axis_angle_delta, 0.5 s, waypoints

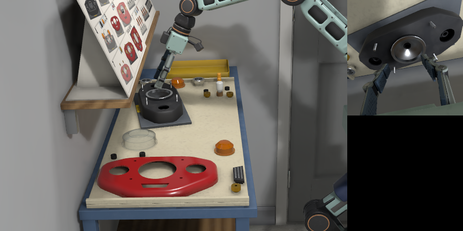R 723 -188 119, 44 5 -89, -11 99 0, 82. Base. Camera 524 1719 809, 7 -91 -40, -100 -6 -5

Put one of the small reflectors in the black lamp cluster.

position: 2.4 -13.7 1.6; rotation: -0.06 -0.36 -0.93 33.1; gripper: 5.6
